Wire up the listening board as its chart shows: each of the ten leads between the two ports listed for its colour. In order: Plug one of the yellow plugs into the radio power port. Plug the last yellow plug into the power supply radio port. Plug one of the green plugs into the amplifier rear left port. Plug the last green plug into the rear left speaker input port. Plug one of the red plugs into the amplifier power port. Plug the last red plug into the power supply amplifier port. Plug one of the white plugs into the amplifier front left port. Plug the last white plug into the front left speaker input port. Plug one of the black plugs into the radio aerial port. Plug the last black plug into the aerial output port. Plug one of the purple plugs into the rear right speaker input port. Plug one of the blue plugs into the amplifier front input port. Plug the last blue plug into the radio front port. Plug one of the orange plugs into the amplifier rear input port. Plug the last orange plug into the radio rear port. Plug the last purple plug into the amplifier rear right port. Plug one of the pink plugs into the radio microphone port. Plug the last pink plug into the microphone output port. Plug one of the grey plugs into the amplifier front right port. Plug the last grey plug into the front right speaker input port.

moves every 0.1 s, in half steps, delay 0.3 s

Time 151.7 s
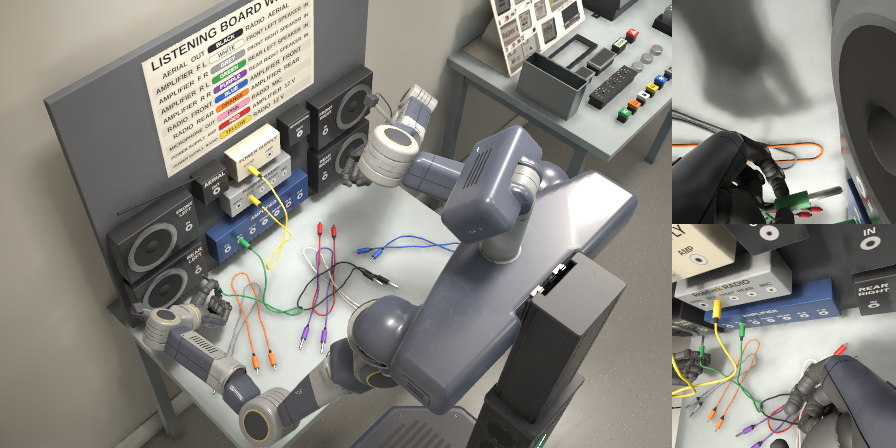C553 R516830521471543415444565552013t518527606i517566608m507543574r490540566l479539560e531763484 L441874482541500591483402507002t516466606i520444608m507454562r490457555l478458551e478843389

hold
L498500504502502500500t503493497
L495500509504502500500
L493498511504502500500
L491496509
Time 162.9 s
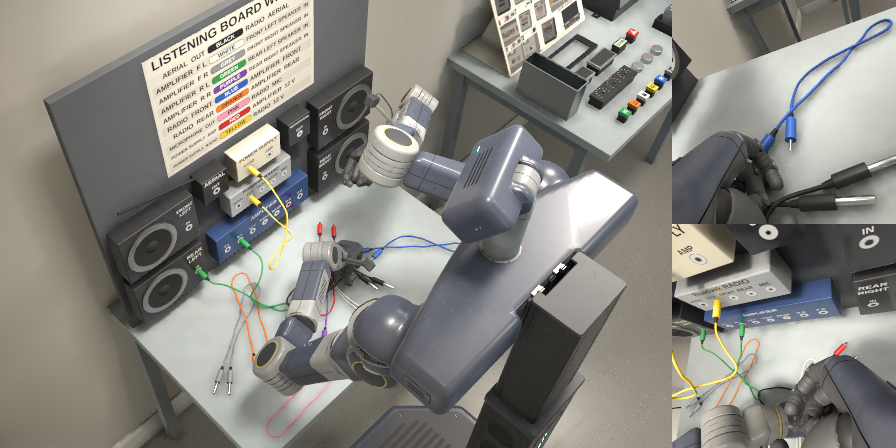C553 R516830521470543415444565552013t518527606i517566608m507543574r490540566l479539560e531763483 L520901511517598494468500405013t518473606i518433607m507457574r490460566l479461560e482843415

hold
hold
Lt500499500
Lt500495500i500504500
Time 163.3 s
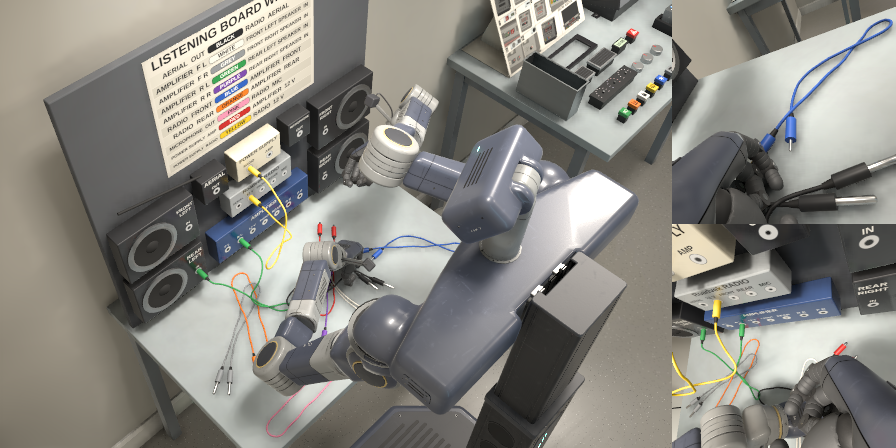C553 R516830521470543415444565552013t518527606i517566608m507543574r490540566l479539560e531763483 L520901511517598494468500405013t518473606i518433607m507457574r490460566l479461560e482843415

hold
Li500505500
Li501505500
Lt500499500i501505500
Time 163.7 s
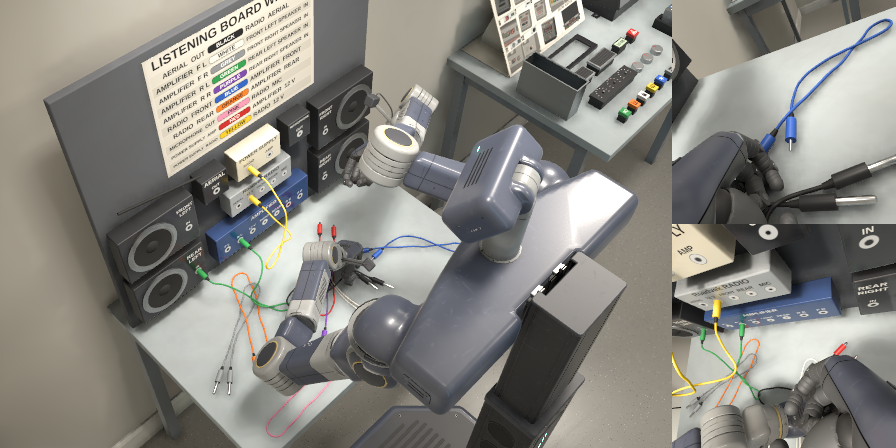C553 R516830521470543415444565552013t518527606i517566608m507543574r490540566l479539560e531763483 L520901511517598494468500405009t518470606i518435607m507457574r490460566l479461560e482843415

Lt500498500i501505500
Lt500497500i500505500
Lt500497500i500505500
Lt500497500i500505500
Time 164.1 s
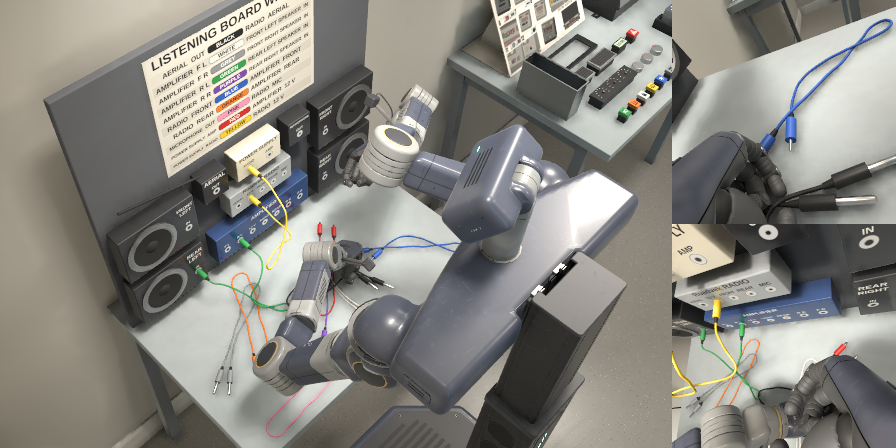C553 R516830521470543415444565552013t518527606i517566608m507543574r490540566l479539560e531763483 L520901511517598494468500405003t518467606i519441608m507457574r490460566l479461560e482843415

Lt500497500i501505500
L502500498t500502500i501505499
Li501505499
Lt500499499i500501499
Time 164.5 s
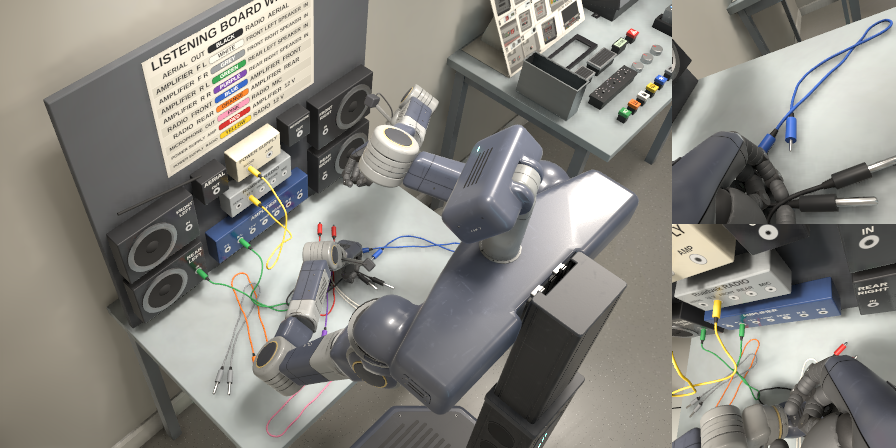C553 R516830521470543415444565552013t518527606i517566608m507543574r490540566l479539560e531763483 L520900511517598494468500405000t518464607i519446608m507457574r490460566l479461560e482843415

Lt500494498i500504497m500500499r500499499l500500499
Lt501492497i501505496m500500497r500500498l500500498
Lt500495498i501504498r500500497l501500497
Lm500500497r500500497l501499498
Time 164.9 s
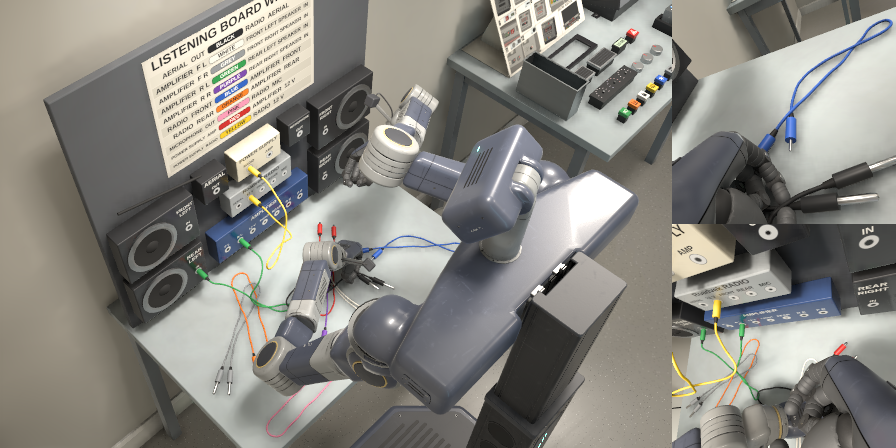C553 R516830521470543415444565552013t518527606i517566608m507543574r490540566l479539560e531763483 L520901511517598494468500405000t518466606i519449608m507457574r490460566l479461560e482843415

Lr500499498l500499498
Lm500499498r500499498
hold
hold
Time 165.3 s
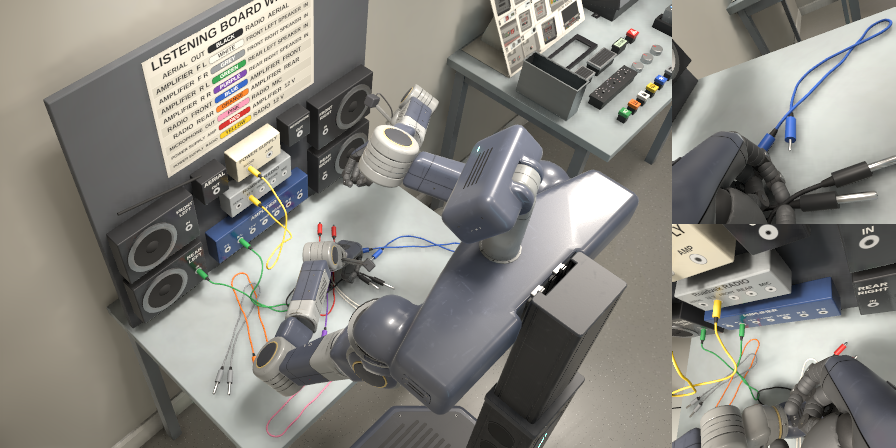C553 R516830521470543415444565552013t518527606i517566608m507543574r490540566l479539560e531763483 L520901511517598494468500405000t518464606i520449608m507457570r490460563l479460557e482843415

L502490500
L502478498
L503466490l501500499e487490493
L508458479t500495498m500500499r500500499e484492486
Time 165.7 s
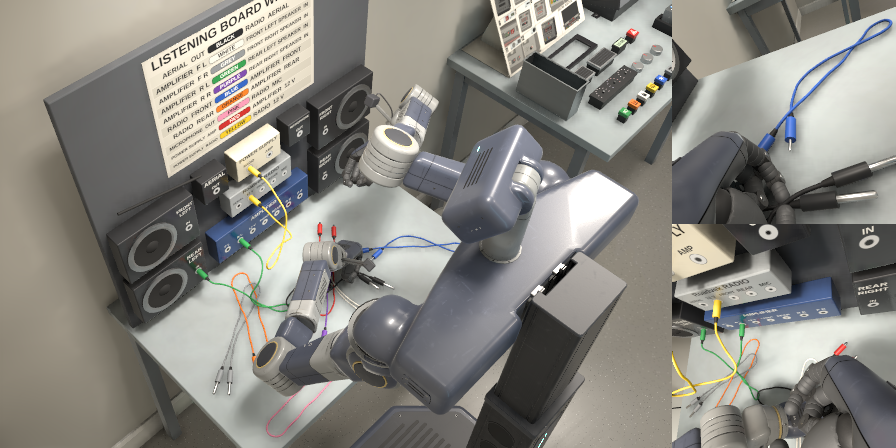C553 R516830521470543415444565552013t518527606i517566608m507543574r490540566l479539560e531763483 L520900511517598494468500405000t518464606i520449608m507456569r490459561l478460556e482843415

L514454462t501494498i501505497m500500498e488500471
L518452447t501493497i501506496m500500498r500499498l500499499e491506459
L519456441i501507496m500500498l500499498e495506454
L519462441t501492496
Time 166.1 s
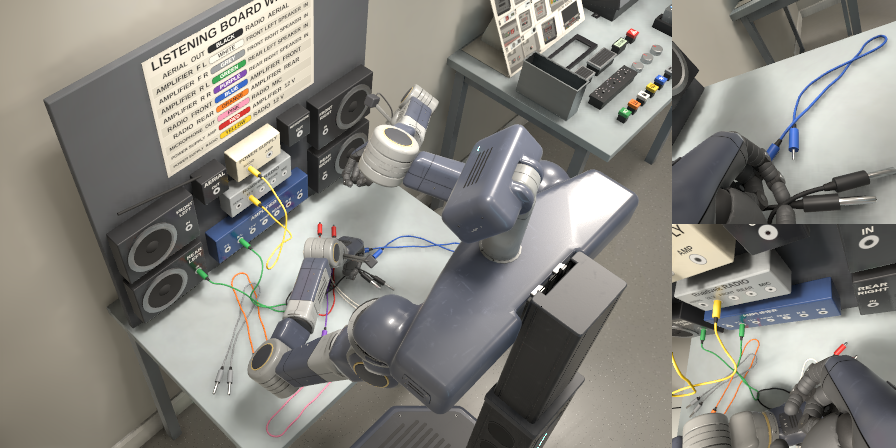C553 R516830521470543415444565552013t518527606i517566608m507543574r490540566l479539560e531763483 L521893508516598494468500405000t518464606i520449608m507456568r490459561l479460555e480841413

L513476460i501508495
L508490483t501491496
L504498498t501490495i501509494
Lt501491496i502508495m500500499r499500499
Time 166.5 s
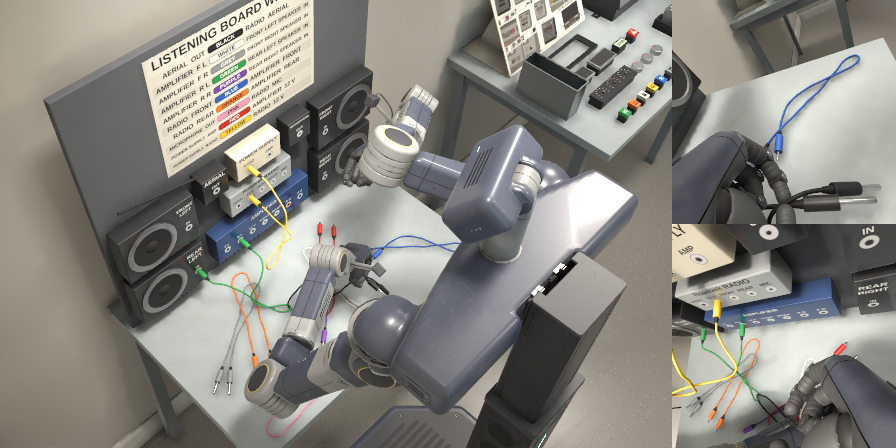C553 R516830521470543415444565552013t518527606i517566608m507543574r490540566l479539560e531763483 L524884496516599495468500405000t518464606i520449608m507456566r490458559l479459553e479843403

Lm500500498r499499498l500500499
Lm500499498l500499498
Lm500499498r500499498
hold
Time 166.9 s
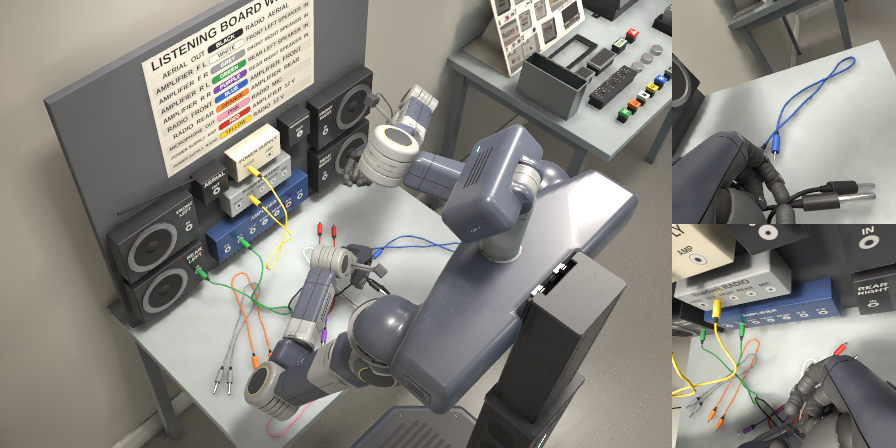C553 R516830521470543415444565552013t518527606i517566608m507543574r490540566l479539560e531763483 L525883495517598494468500405000t518464606i519449608m507456565r490458558l479459553e479843402

hold
hold
hold
hold
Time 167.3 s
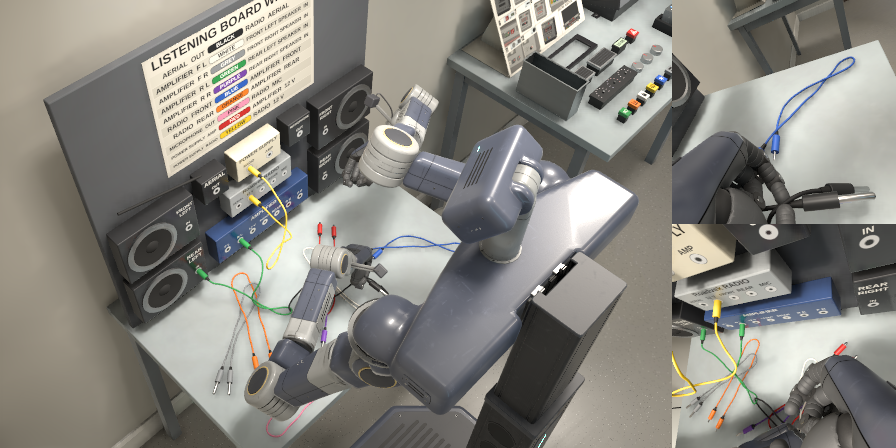C553 R516830521470543415444565552013t518527606i517566608m507543574r490540566l479539560e531763483 L525883495517598494468500405000t518464606i519449608m507455563r490457556l478458551e479843402

L488480463500504500500
L473460429500506500500
L463452414500506500500t501490495i502509494e484486419
L459454410500508500500t501489494i502511493e484478417
